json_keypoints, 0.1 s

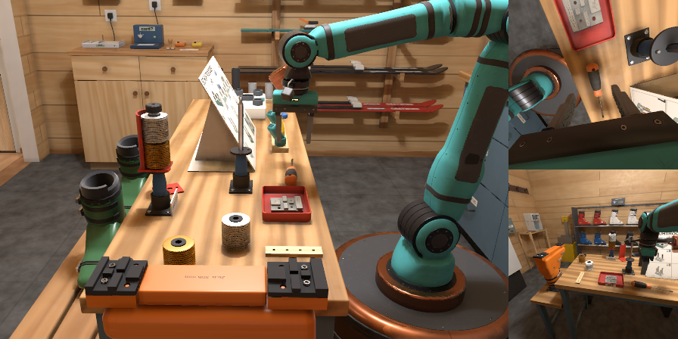R 245 -364 926, 0 0 -100, 28 -96 0, 65. Camera 1338 -55 1292, -87 -33 -37, -36 93 1
{"arm": {"points": [245.5, -364.1, 1046.4, 233.2, -323.3, 926.4, 257.4, -404.8, 926.4]}}

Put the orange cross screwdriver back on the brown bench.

{"arm": {"points": [245.4, -365.7, 1075.7, 233.3, -324.6, 955.8, 257.6, -406.0, 955.6]}}
